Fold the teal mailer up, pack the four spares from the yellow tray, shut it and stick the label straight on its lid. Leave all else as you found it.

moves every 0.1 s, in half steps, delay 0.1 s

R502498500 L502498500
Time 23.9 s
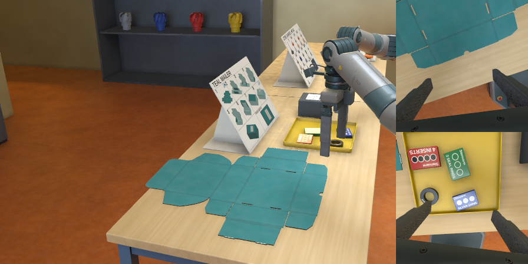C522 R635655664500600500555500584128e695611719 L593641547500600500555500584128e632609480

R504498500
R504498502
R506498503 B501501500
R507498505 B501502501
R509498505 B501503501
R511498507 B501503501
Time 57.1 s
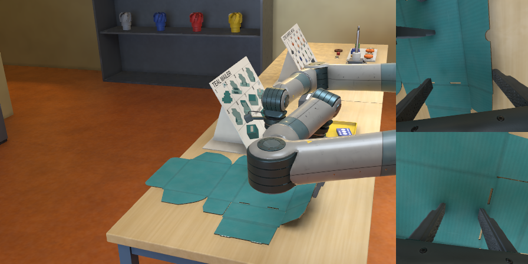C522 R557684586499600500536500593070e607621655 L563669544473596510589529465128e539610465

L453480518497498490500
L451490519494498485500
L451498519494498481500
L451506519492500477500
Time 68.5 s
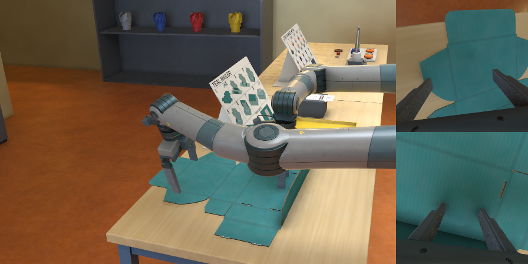C522 R564684577500600500530500595070e605621652 L486669568515592535537462585127e540614489

hold
hold
R503518501 L498506496495500503500
L496514493489500506500
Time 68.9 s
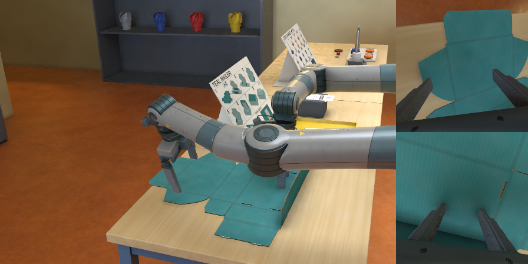C522 R564684577500600500530500595070e604621652 L486669569516592535537461584127e540614489

L495526491480500509500
R503520501 L496532488474500512500
L496536488471502513500
R502520499 L495538487469502514500
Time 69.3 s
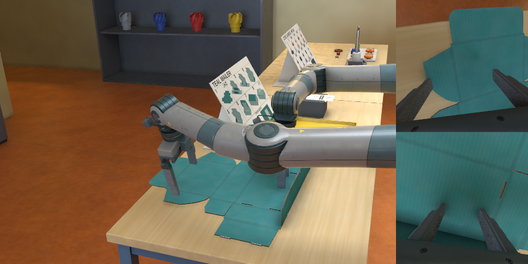C522 R564684577500600500530500595070e604621652 L485674567511596524539473588127e541613494

L493538488469500514500
R502522499 L494536489471500513500
L495530491478500510500
L499524494485500506500
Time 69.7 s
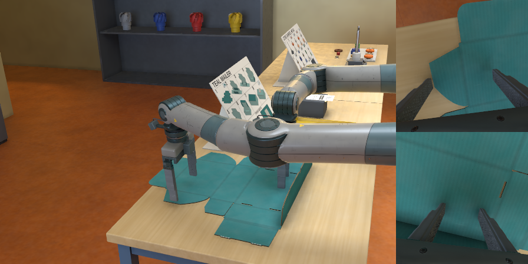C522 R564684577500600500530500595070e604621652 L484681565503600507541492591127e543614501

L500520496
R504522498 L500518496
L499516494
L500512496
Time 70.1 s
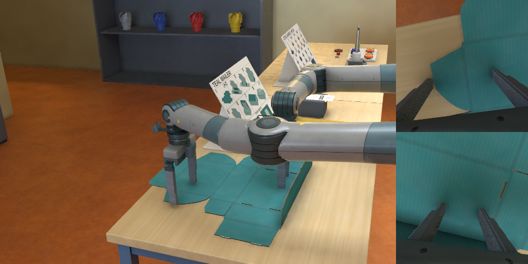C522 R564684577500600500530500595070e604621652 L484684564501600502541498591127e543615503

hold
hold
L505502504
L509498509
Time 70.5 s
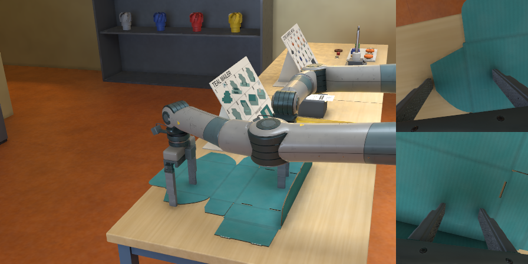C522 R564684577500600500530500595070e604621652 L484685564501600502541498591127e543615503

L509498513
L509500513
L506494511
L506488511504500498500
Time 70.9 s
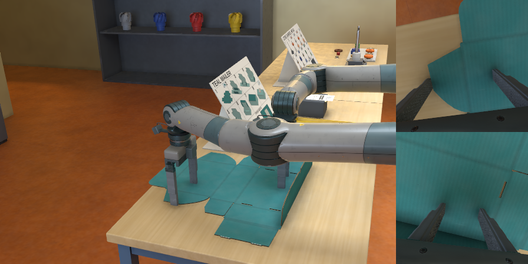C522 R564684577500600500530500595070e604621652 L484685565501600502541498591128e544615504

L508478511510502497500
L509470513517502493500
L512462514522500490500e492488473
L513456516527500488500
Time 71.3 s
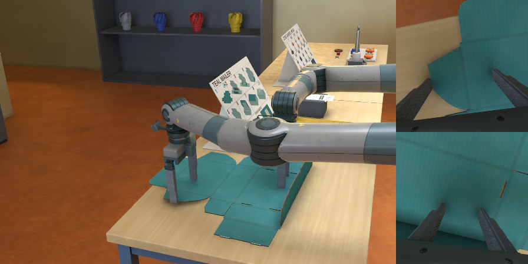C522 R564684577500600500531500595070e605621652 L484681566503600508541491591128e542614500

L514452517531500486500
L514452517534500484500
L513456516534500484500
L512464514534500484500
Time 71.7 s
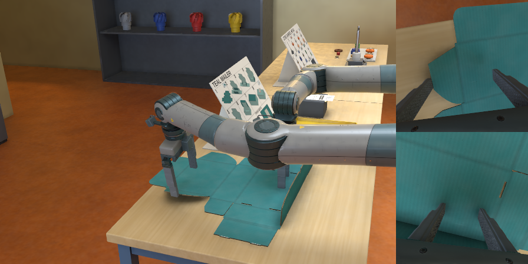C522 R564684578500600500531500595070e605621652 L485673567511596525540473588128e541613493

L508476511526500488500
hold
hold
hold
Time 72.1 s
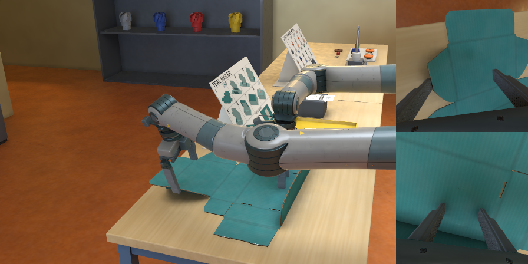C522 R564684578500600500531500595070e605621652 L486670569515593535539462584128e540614490

L504498503
L503496501504500498500
L500492500514500492500
L498486496525500487492
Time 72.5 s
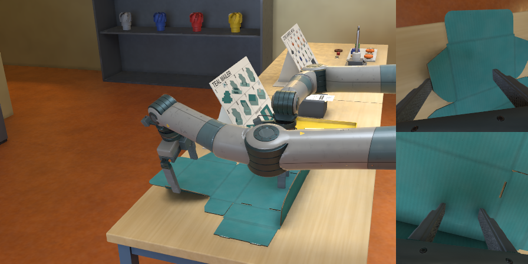C522 R564684578500600500531500595070e604621652 L486669569516592537538460583128e540615489

L495482491534500484500
L495482487537502485477
L494490485537500485500
L496498484533500485480
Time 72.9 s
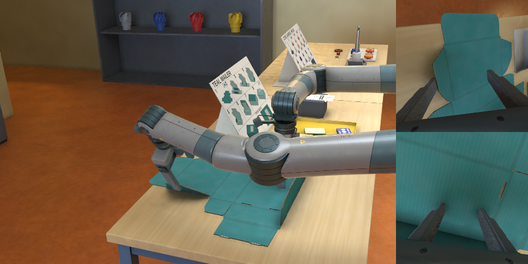C522 R564684578500600500531500595070e605621652 L485667567525580554534440573105e540619484

L495508487531500486500
L497516490527500487474
L497526495522500490500
L500534500517500493475
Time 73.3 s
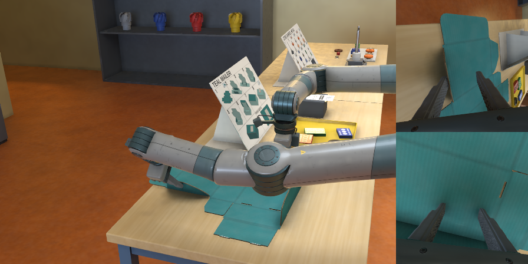C522 R564684577500600500531500595070e605621652 L484669565530569566529428563060e540623483

L504538503
L505542502504500498480
L504540500
L504536500500500500484
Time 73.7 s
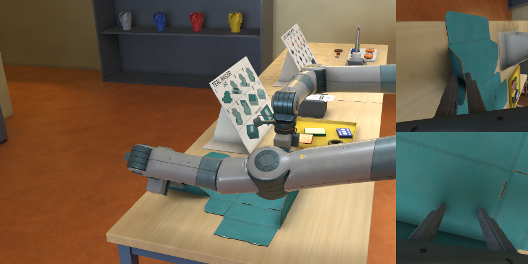C522 R564684577500600500531500595070e605621652 L484675564532564570527423558015e541627486

L503530496e505496529
L506522499
R502522499500498500500 L505514497
hold
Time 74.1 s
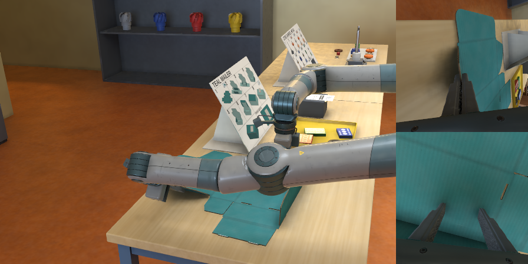C522 R564684577500600500530500595070e605621652 L483679564532564570528423557002e542626490

hold
hold
R500510500 L502504499
R500498500500498500505 L501498497498500501500
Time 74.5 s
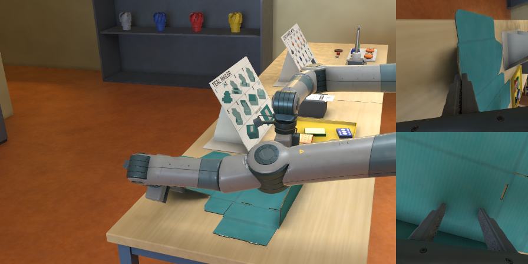C522 R564684577500600500530500595070e605621652 L483679563532563570527422557002e542626491

R502492499500500500500 L501498493
R503490496500500500503 L502498487498498501500
R505490493500502500500 L506498477498496501500
R507492487500504500506 L507498467498494501500
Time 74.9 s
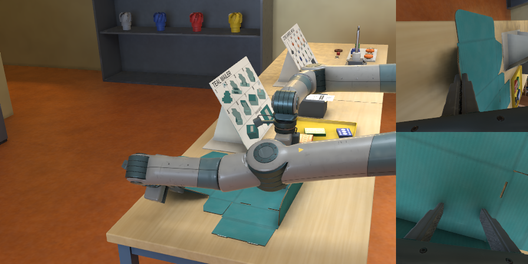C522 R564684577500600500530500595077e604620651 L482679562532563571527423557002e542627488

R508496485500506500500 L509498459500492500500
R508498485500506500505 L511498458500492500500
R506500485500506500500 L512498459500492500500
R506498485501506502500 L510498463500494500500
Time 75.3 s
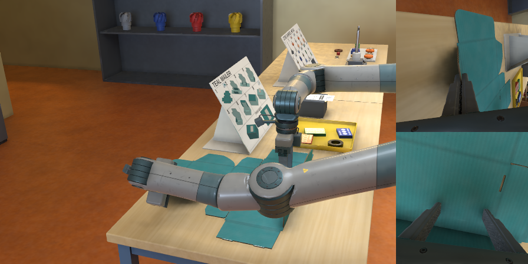C522 R565683575500600500533500594088e603620650 L483679556528564572524423559002e542632475

R505500488 L507498471500496500500
R504500491 L506498481
R503502496500502500500 L504498491500498500500
R502506499500502500505
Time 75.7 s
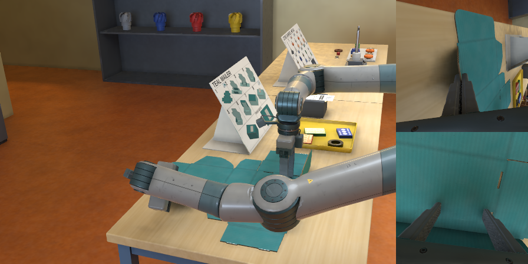C522 R566683572500600500535500594088e602621649 L483679552526564573523423559002e543635465

R502508499
R502512499500500500497
R503510501
R504510503
